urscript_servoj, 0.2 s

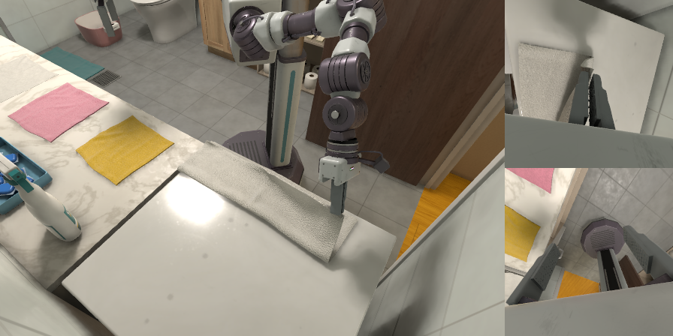R joints 149 -14 -147 72 -22 74 -165, 517 47 1078, 0 0 -100, 0 -100 0, 104. L joints 54 144 -80 91 -48 6 1, -7 815 958, 10 56 -82, 76 50 43, 5. Torso joints 574. Camera 245 1117 1540, -12 -62 -77, -98 18 0
servoj([2.6077, -0.2482, -2.5612, 1.2558, -0.3771, 1.2925, -2.8869]) # right
rq_move(0) # right
servoj([0.9455, 2.5078, -1.3907, 1.5856, -0.8353, 0.1103, 0.0142]) # left
rq_move(243) # left
set_torso([0.574])

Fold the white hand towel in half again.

servoj([2.6061, -0.2517, -2.5619, 1.2509, -0.3772, 1.2944, -2.8865]) # right
servoj([1.1155, 2.5601, -1.4166, 1.6784, -0.8981, -0.0579, 0.0921]) # left
rq_move(238) # left
